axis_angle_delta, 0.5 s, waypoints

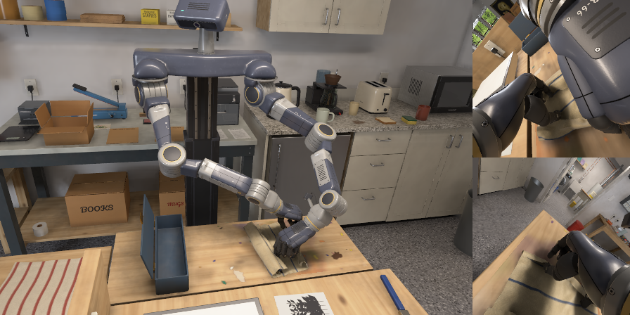R 425 265 19, -1 16 -99, -6 98 16, 4, tips 15 32 124, 16 60 125, 6 43 74, -10 40 66, -22 39 60. L 552 200 17, 0 -9 -100, -6 99 -8, 20, tips 15 -22 124, 15 -71 126, 7 -43 74, -10 -40 66, -21 -39 59. Base. Camera 1336 -169 777, -87 21 -44, 21 98 5

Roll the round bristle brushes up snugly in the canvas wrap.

right position: 0.1 0.0 0.1; rotation: -0.99 -0.15 0.01 4.2; gripper: 0.0; thumb: 0.0 0.6 0.0; index: 0.1 -0.8 0.0; middle: 0.0 0.0 0.1; ring: 0.0 0.0 0.0; little: 0.0 0.0 0.1
left position: 0.1 -0.1 -0.1; rotation: -0.98 -0.20 0.01 0.6; gripper: 2.3; thumb: 0.0 0.3 0.0; index: 0.0 0.0 -0.1; middle: 0.0 0.0 0.0; ring: 0.0 0.1 -0.1; little: 0.1 0.0 -0.1
base: 0.0 0.0 0.0
